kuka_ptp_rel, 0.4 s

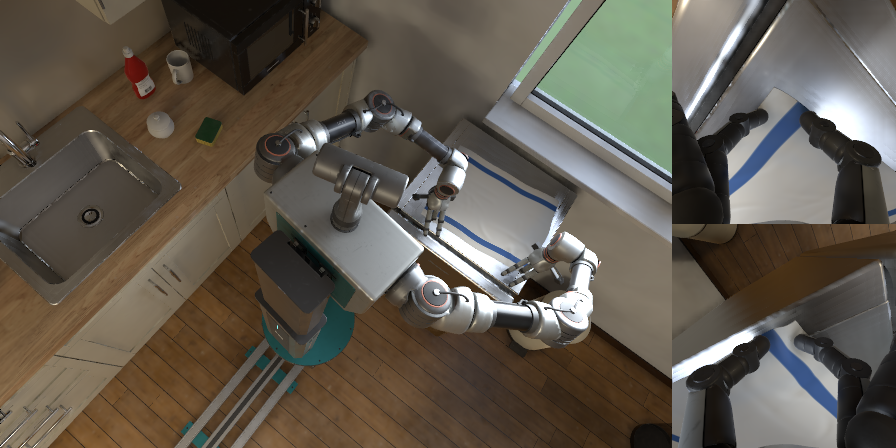R joints 77 54 -105 61 -84 64 23, 596 -478 17, 0 0 -100, -96 29 0, 22, tips 0 -23 144, 23 101 131, 0 17 145, -23 101 131. L joints 78 -2 -108 66 -94 69 115, 503 -84 18, 1 -1 -100, 72 69 0, 30, tips 0 25 145, 23 -99 132, 0 -23 147, -23 -99 132. Torso joints 785. Base. Camera -297 -183 1454, 33 19 -93, 70 -71 10

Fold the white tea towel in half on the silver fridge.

R: PTP_REL {A1 -0.09, A2 -0.07, A3 -0.06, A4 0.48, A5 -0.24, A6 -0.19, A7 0.61}
R: GRIP(0.0)
R: SET_thumb({thumb_x 0.0, thumb_y 23.3, thumb_z -11.5})
R: SET_index({index_x 0.0, index_y -6.7, index_z 4.9})
R: SET_middle({middle_x 0.0, middle_y -28.1, middle_z -17.9})
R: SET_ring({ring_x 0.0, ring_y -6.7, ring_z 4.9})
L: PTP_REL {A1 -0.03, A2 -0.30, A3 0.08, A4 -0.51, A5 0.10, A6 0.08, A7 -0.23}
L: GRIP(14.1)
L: SET_thumb({thumb_x 0.0, thumb_y -3.7, thumb_z -0.1})
L: SET_middle({middle_x 0.0, middle_y 4.6, middle_z -0.6})
